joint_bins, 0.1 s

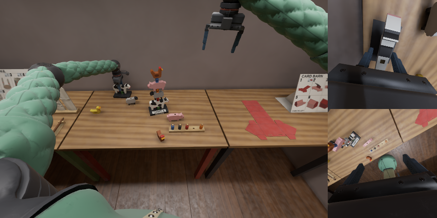R joints 91 26 -66 97 -86 114 -108, 762 -28 545, 0 0 -100, 0 -100 0, 110. L joints 82 51 -105 52 99 -70 -75, 921 672 86, 0 0 -100, -97 -25 0, 51. Torso joints 758. Base. Camera 145 29 739, 68 21 -70, 30 -96 0

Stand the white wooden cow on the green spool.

128 128 128 128 128 128 128 255 128 128 128 128 128 128 128 129 128 128 128 128
